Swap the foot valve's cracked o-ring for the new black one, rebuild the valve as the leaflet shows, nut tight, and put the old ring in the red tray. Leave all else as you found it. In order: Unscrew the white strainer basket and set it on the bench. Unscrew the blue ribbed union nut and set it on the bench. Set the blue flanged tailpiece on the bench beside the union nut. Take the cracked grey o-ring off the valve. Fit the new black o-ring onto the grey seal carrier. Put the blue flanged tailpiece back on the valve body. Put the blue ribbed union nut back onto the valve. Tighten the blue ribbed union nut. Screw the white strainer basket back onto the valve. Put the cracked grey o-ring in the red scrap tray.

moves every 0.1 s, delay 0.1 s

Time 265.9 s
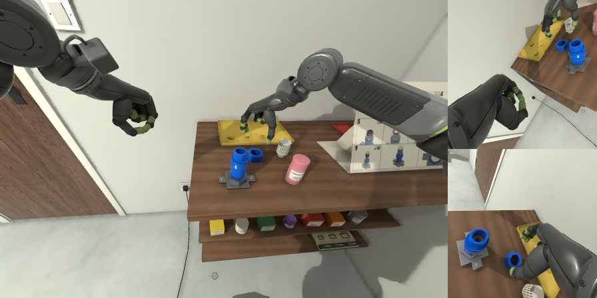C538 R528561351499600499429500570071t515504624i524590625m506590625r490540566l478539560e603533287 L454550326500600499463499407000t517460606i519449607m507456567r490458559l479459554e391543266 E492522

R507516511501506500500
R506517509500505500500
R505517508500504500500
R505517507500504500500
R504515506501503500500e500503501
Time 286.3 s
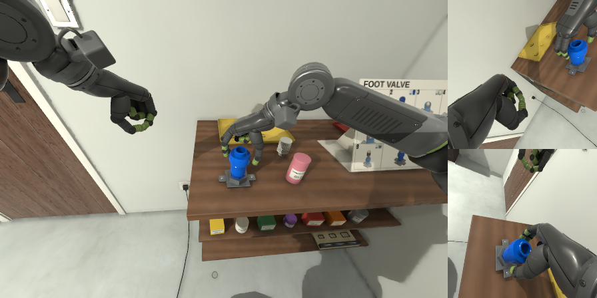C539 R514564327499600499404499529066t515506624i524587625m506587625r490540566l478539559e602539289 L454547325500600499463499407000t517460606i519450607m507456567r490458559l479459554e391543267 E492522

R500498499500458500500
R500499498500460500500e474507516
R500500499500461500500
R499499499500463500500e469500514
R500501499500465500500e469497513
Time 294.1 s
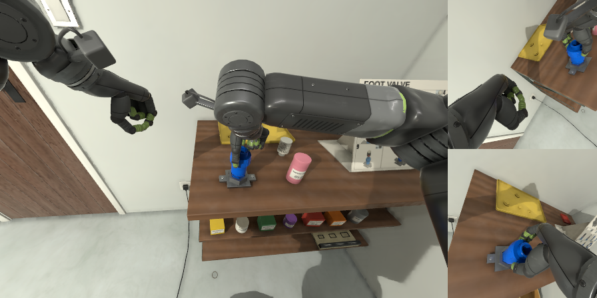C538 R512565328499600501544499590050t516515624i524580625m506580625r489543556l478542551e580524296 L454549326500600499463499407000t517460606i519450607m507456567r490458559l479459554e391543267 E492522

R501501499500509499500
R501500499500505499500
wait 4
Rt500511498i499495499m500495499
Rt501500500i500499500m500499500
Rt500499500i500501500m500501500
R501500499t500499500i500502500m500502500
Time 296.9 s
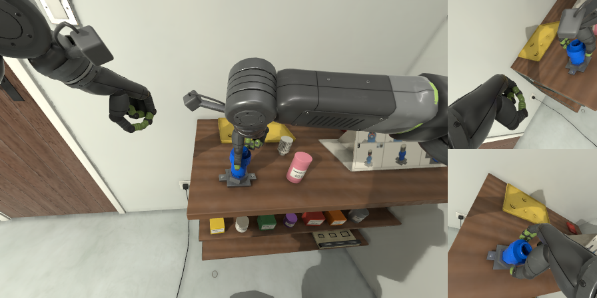C538 R513565327500600501515499599066t515506624i524588625m506587625r490540566l478539559e589521290 L454548325500600499463499407000t517460606i519450607m507456567r490458559l479459554e391542266 E492522

R500499499500462500500
R501500499500461500500
R501499499500459501500
R501499499500458501500
R501499500500458501500
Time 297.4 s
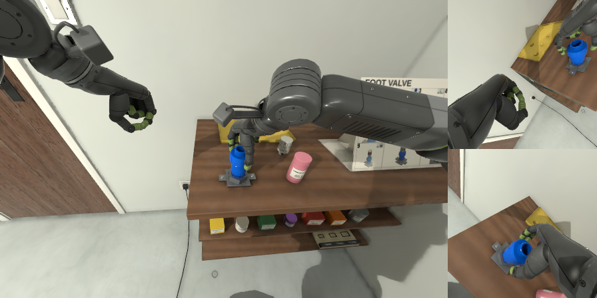C538 R513565327499600500449500586066t515506624i524588625m506587625r490540566l478539559e602532288 L454548325500600499463499407000t517460606i519450607m507456567r490458559l479459554e391542266 E492522

R500500500500457500500e509518499
R500499500501456500500
R500499499501456501500
R501501499500457501500
R500500500500457500500
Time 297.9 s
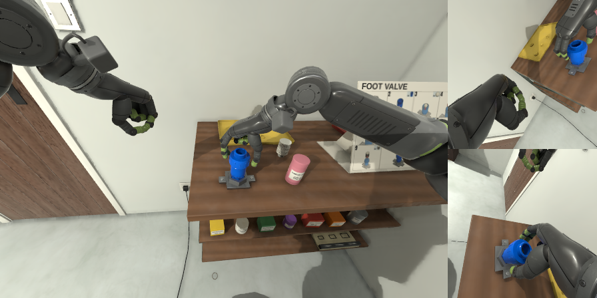C538 R514567329499600499404499529066t515506624i524588625m506587625r490540566l478539559e602542291 L454550326500600499463499407000t517460606i519450607m507456567r490458559l479459554e391544267 E492522

R499498499500458500500
R499498498500460500500e474505517
R500499498500461500500
R500500499501463500500e471498514
R500498499501465500500
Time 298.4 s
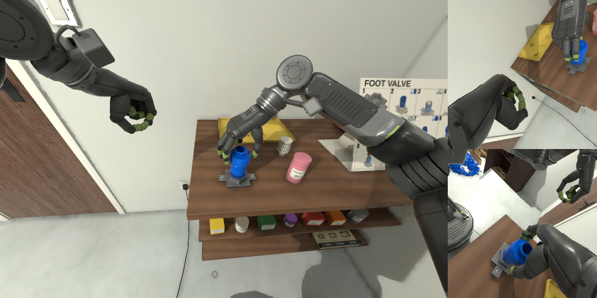C539 R514565328499600499408499460066t515506624i524588625m506587625r490540566l478539559e589543297 L454548325500600499463499407000t517460606i519450607m507456567r490458559l479459554e391542266 E492522

R501499498500468500500
R501500498500471499500
R500500499500475499500e474497508
R500499499500484500500
hold
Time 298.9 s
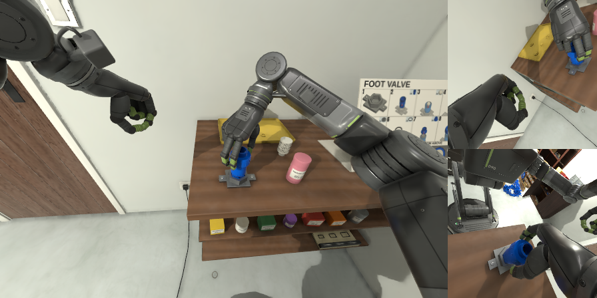C538 R514566329500600499439499420066t515506624i524588625m506587625r490540566l478539559e578543301 L454548325500600499463499407000t517460606i519450607m507456567r490458559l479459554e391543266 E492522

hold
R501499499
hold
Rt500502500i499499500m500499500
R500498499t500507500i499496500m500497500r500500499
Rt500502500i500498500m500498500r500500501
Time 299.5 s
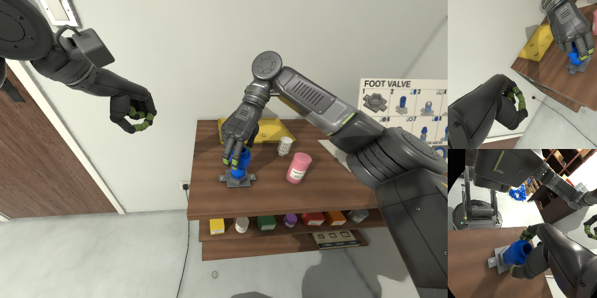C538 R514566329500600498441499419065t515507624i524587625m506587625r490540566l478539559e577543301 L454548325500600499463499407000t517460606i519450607m507456567r490458559l479459554e391543266 E492522

R500498499t500505500i500495500m500495500
Rt500504500i500495500m500495500r500500501
Ri500495500m500495500
Rt500504500i500495500m500495500
Rt500499500i500499500m500499500
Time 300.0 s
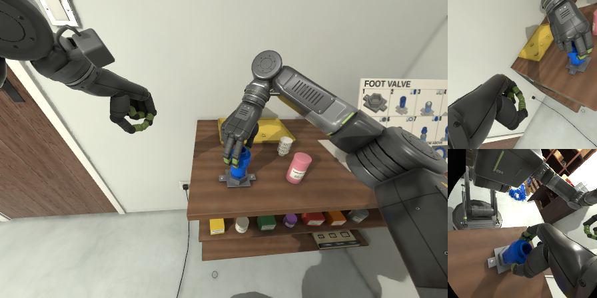C538 R514565329500600498441499419054t515512625i524580625m506580625r490540567l478539559e577543301 L454548325500600499463499407000t517460606i519450607m507456567r490458559l479459554e391543266 E492522

Rt500507500i500497500m500497500r500500499
Rt501515498i499494499m500494498r500500497l501501498
Rt501522497i499491499m500491498
Rt501520497i499491499m500491498r500500497l501501497
Rt501521497i499489499m500489498r500500497
Rr500500497l500500498
Rr500500497l500500498
R500499499501502500500r500500497l500500498
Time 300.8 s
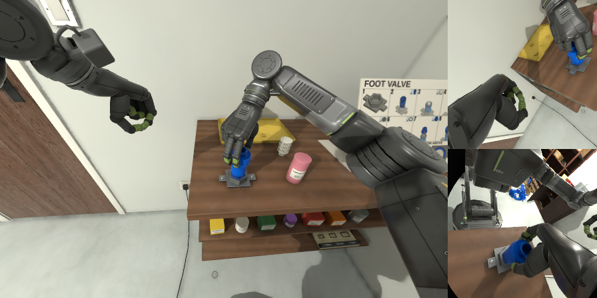C538 R514565329500600499441499419050t515514625i524579625m506579625r490540561l479540555e577543301 L454548325500600499463499407000t517460606i519450607m507456567r490458559l479459554e391543266 E492522

R500500499500507500500
R500500499500510500500t501521496r500501497l500501498
R501501499500512500500
R500501499500513500500
R500500499500514500500r500501498l500501498
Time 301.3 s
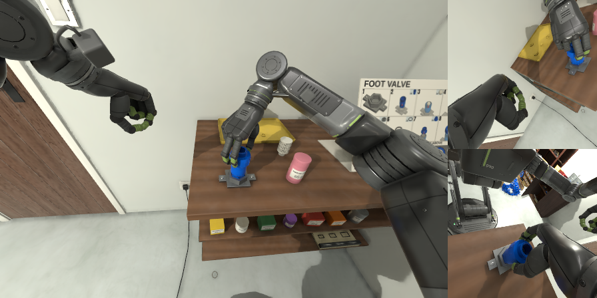C538 R514566329500600499429499430050t514514624i524579625m506579625r490541558l478541552e582544300 L454548325500600499463499407000t517460606i519450607m507456567r490458559l479459554e391543266 E492522

R500500499500515500500
R501500499500515500500
R501500499500516500500t503521497r499502499
R500500499500516500500
R500500499500517500500
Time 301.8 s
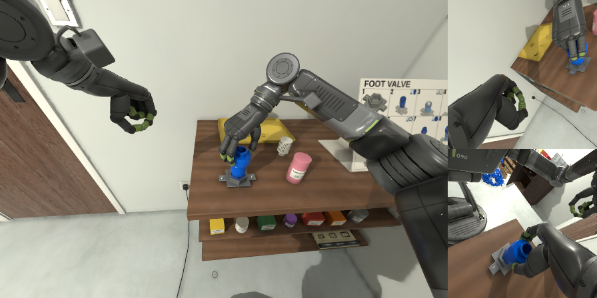C538 R514565329500600499413499451050t515514624i524579625m506579625r490543556l478542551e588544298 L454548325500600499463499407000t517460606i519450607m507456567r490458559l479459554e391543266 E492522

R501500499501518500500
R501500499501518500500
R501500499500518500500
R501500499500519500500
R500500499500519500500
